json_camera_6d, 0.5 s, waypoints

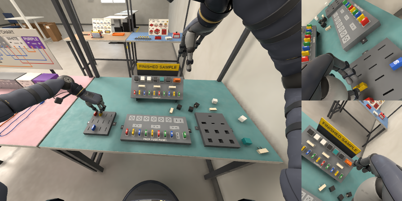R 124 -147 366, 0 71 71, 0 -71 71, 96, tips 15 -12 123, 21 106 124, 4 106 125, -13 107 122, -28 104 102. L -324 63 628, 0 71 71, -100 -4 4, 13, tips 15 -33 124, 24 -61 125, 7 -61 126, -10 -40 66, -21 -39 59. Base. Head 0 45. Camera 554, 0 -71 -71
{"right": {"position": [0.124, -0.147, 0.366], "rotation": [-1.000, -0.001, 0.001, 0.001, -0.707, 0.707], "gripper": 0.096, "thumb": [0.015, -0.012, 0.123], "index": [0.021, 0.106, 0.124], "middle": [0.004, 0.106, 0.125], "ring": [-0.013, 0.107, 0.122], "little": [-0.028, 0.104, 0.102]}, "left": {"position": [-0.324, 0.063, 0.628], "rotation": [-0.058, 0.708, -0.704, -0.998, -0.042, 0.041], "gripper": 0.013, "thumb": [0.015, -0.033, 0.124], "index": [0.024, -0.061, 0.125], "middle": [0.007, -0.061, 0.126], "ring": [-0.010, -0.040, 0.066], "little": [-0.021, -0.039, 0.059]}, "base": [0.000, 0.000, 0.000], "head": [0.002, 0.786]}

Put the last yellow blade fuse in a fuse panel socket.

{"right": {"position": [0.124, -0.147, 0.366], "rotation": [-1.000, -0.001, 0.001, 0.001, -0.707, 0.707], "gripper": 0.096, "thumb": [0.015, -0.012, 0.123], "index": [0.021, 0.106, 0.124], "middle": [0.004, 0.106, 0.125], "ring": [-0.013, 0.107, 0.122], "little": [-0.028, 0.104, 0.102]}, "left": {"position": [-0.323, 0.078, 0.643], "rotation": [-0.058, 0.708, -0.704, -0.998, -0.042, 0.041], "gripper": 0.013, "thumb": [0.015, -0.033, 0.124], "index": [0.023, -0.061, 0.125], "middle": [0.007, -0.061, 0.125], "ring": [-0.010, -0.040, 0.065], "little": [-0.021, -0.039, 0.059]}, "base": [0.000, 0.000, 0.000], "head": [0.001, 0.786]}
